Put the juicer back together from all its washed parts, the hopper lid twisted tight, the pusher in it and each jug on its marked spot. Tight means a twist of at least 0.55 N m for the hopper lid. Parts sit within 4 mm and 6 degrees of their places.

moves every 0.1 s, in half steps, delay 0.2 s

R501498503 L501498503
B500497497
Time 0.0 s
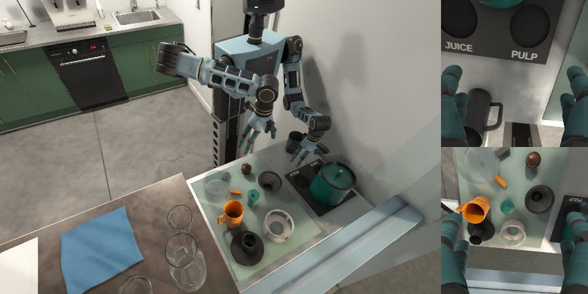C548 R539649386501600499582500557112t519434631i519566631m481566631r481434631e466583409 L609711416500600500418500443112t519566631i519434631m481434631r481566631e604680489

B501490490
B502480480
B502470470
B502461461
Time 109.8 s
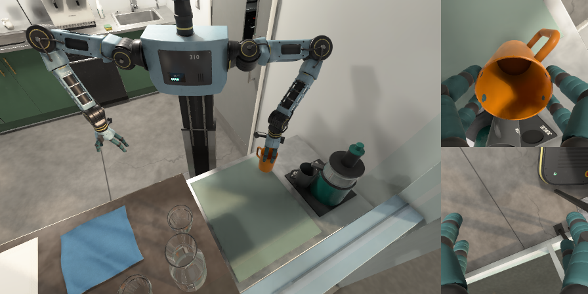C548 R366711430500600499600500499112t519434631i519566631m481566631r481434631e345586454 L570708422500600500534500594068t519541631i519457631m481457631r481542631e598593466

L634506549501582498500e492464514
L636506539501584498500e496478502
L639506529501584498500e499496497
L640508520501580498500
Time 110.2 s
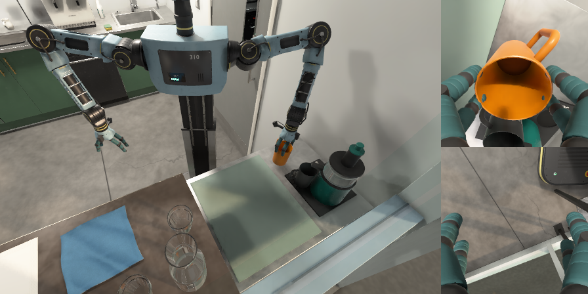C548 R367711430500600499600500499112t519434631i519566631m481566631r481434631e345586454 L592709432499600500574500567068t519541631i519457631m481457631r481543631e596586469

L638508512499574497500
L637508502499562497500
L635510491499548497500
L624510482501534498500
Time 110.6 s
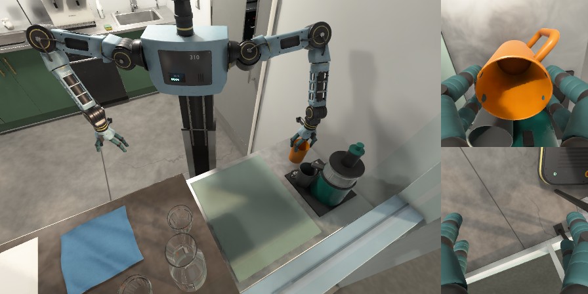C548 R367710430500600499600500499112t519434631i519566631m481566631r481434631e345586454 L616711435500600500596500527068t519541631i519457631m481457631r481543631e597590468

L607512474501520498500
L583512471
L554512470499504497500
L528508477
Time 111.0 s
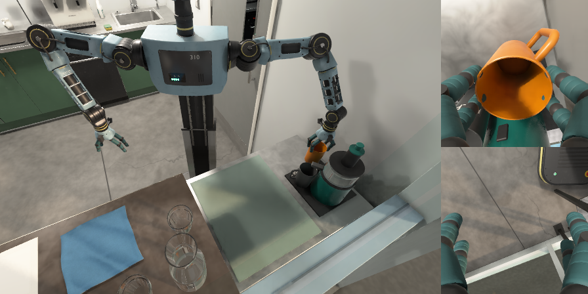C548 R367710430500600499600500499112t519434631i519566631m481566631r481434631e345586454 L637713432500600501600500509068t519541631i519457631m481457631r481543631e599599461

L510504487
hold
hold
hold
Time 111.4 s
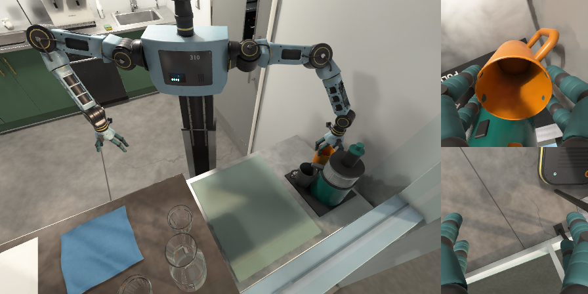C548 R367710430500600499600500499112t519434631i519566631m481566631r481434631e345586454 L643714428500600500600500507068t519541631i519457631m481457631r481543631e599602457

hold
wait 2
L497498501
L494498501
hold
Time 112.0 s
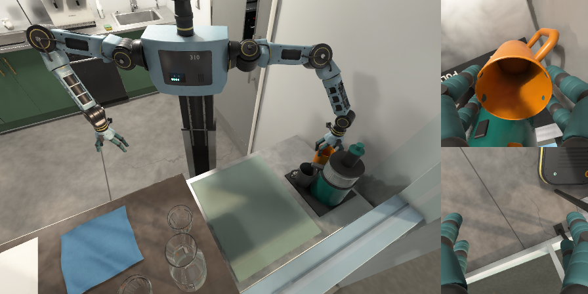C548 R367710430500600499600500499112t519434631i519566631m481566631r481434631e345586454 L643714428501600500600499507068t519541631i519457631m481457631r481543631e599602457

hold
hold
hold
L504498490496500502500
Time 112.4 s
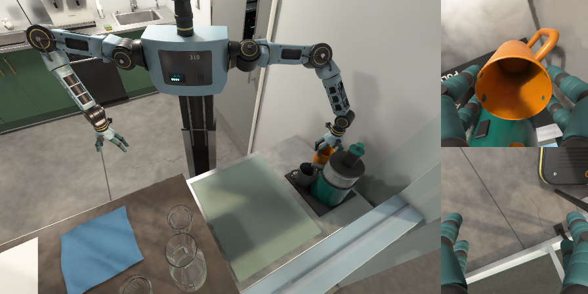C548 R367711430500600499600500499112t519434631i519566631m481566631r481434631e345586454 L642714428501600500600499507068t519541631i519457631m481457631r481543631e599602457

L509498477493500503500
L509500466492500502500
L507500462493500500500
L504500463491500499500
L503500469
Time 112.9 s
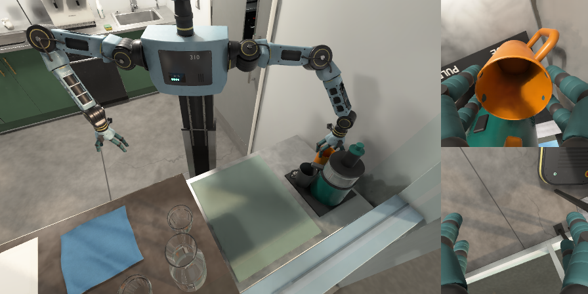C548 R367710430500600499600500499112t519434631i519566631m481566631r481434631e345586454 L643714424499600497600501508068t519541631i519457631m481457631r481543631e599604454

L502502478494500499500
L499506486
L499508494
L498510499
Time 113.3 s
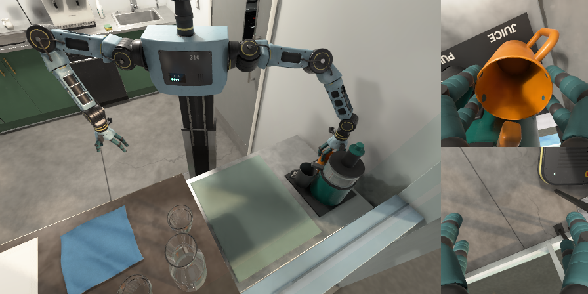C548 R367711430500600499600500499112t519434631i519566631m481566631r481434631e345586454 L644715419499600493600501507068t519541631i519457631m481457631r481543631e599606452

L499508502
L499506502503500499500
L500504500506500499500
L499504497507500500500
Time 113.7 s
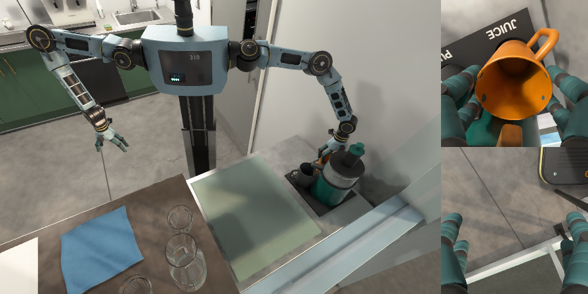C548 R367710430500600499600500499112t519434631i519566631m481566631r481434631e345586454 L644717418500600493600501507068t519541631i519457631m481457631r481543631e599607450

L499506494509500501500
L500506493509500501500
hold
hold
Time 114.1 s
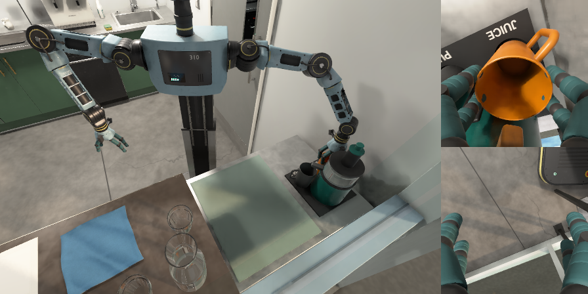C548 R366711430500600499600500499112t519434631i519566631m481566631r481434631e345586454 L644717417500600497600501507068t519541631i519457631m481457631r481543631e598608448

hold
hold
L500500504
L500496504
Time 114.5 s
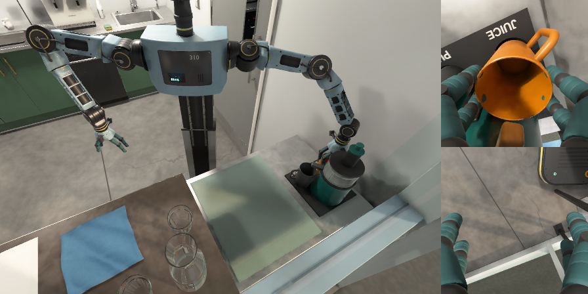C548 R366711430500600499600500499112t519434631i519566631m481566631r481434631e345586454 L644717416500600499600500508068t519541631i519457631m481457631r481542631e598609447

L499496506
L497498505
L495502504
L496504502
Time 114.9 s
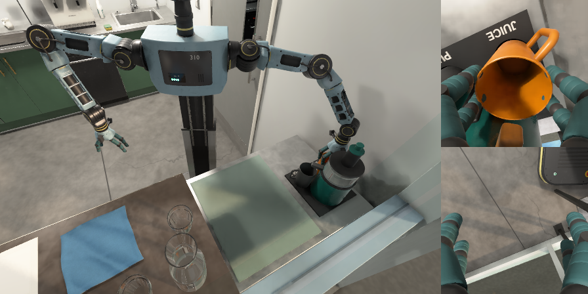C548 R367710430500600499600500499112t519434631i519566631m481566631r481434631e345586454 L644717417499600499600501508068t519541631i519457631m481457631r481543631e598608448

L496504502
hold
hold
hold
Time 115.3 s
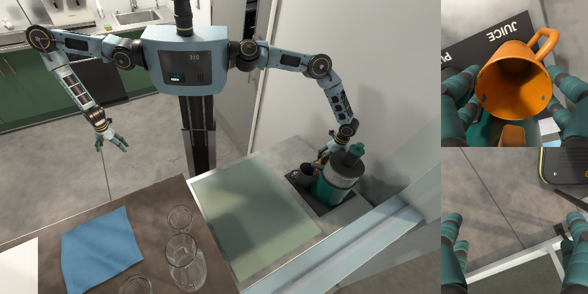C548 R366711430500600499600500499112t519434631i519566631m481566631r481434631e345586454 L644717417500600499600500508068t519541631i519457631m481457631r481543631e598608448

L501500503500500500500
Li501521498m501522498r501478498
Li501521498m501522498r501478498
L500500500i501521498m501522498r501478498
Li501521498m501522498r501478498
L499500502i501521498m501522498r501478498
Li501521498m501522498r501478498
Li501521498m501522498r501478498
Lt499491500i501515499m501515499r501484499
L499502502t500497500i500504500m500504500r500496500
Lt500501500i500499500m500499500r500501500
L499504502t500503500i500497500m500497500r500503500
Lt500507500i500495500m500495500r500505500
Lt500517500i500485500m500484500r500516500
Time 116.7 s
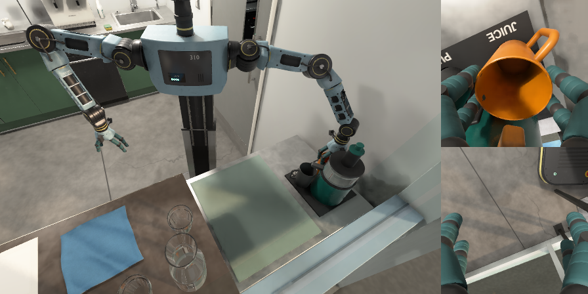C548 R367711430500600499600500499112t519434631i519566631m481566631r481434631e345586454 L644717417500600499600500508071t519542631i519455631m481455631r481544631e598608448

L499500502499500502500t500514500m500487500r500513500
L499498502t500508500i500492500m500492500r500509500
Lt499501500m500499500r500502500
hold
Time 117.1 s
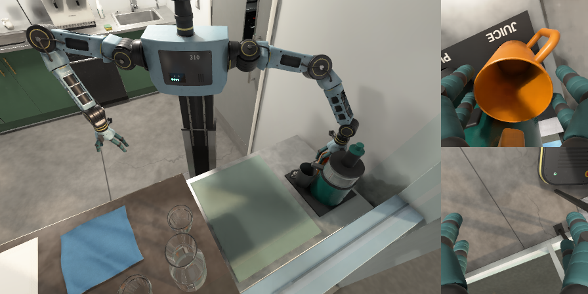C548 R367710430500600499600500499112t519434631i519566631m481566631r481434631e345586454 L644718417499600499600501508098t519557631i519443631m481442631r481557631e598609447

L499492502
L499472509
L498452518
L495448542
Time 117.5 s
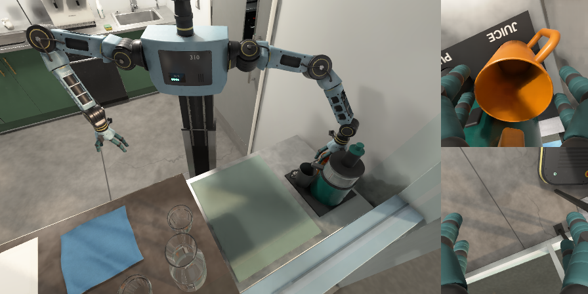C548 R367711430500600499600500499112t519434631i519566631m481566631r481434631e345586454 L644717417499600499600501507099t518557631i519443631m481442631r481557631e598608449

L487454563
L474452580
L460442584
L451428573
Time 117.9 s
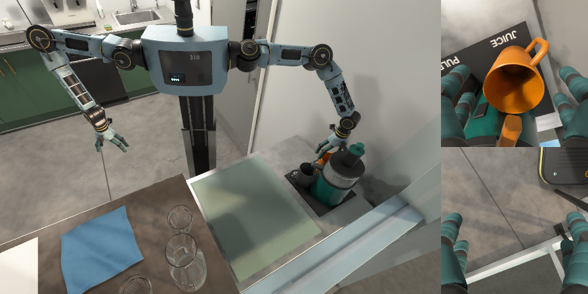C548 R367711430500600499600500499112t519434631i519566631m481566631r481434631e345586454 L643709425500600499600500507099t518557631i519443631m481442631r481557631e599599461

L447424559
L456436541
L468454525
L483476513
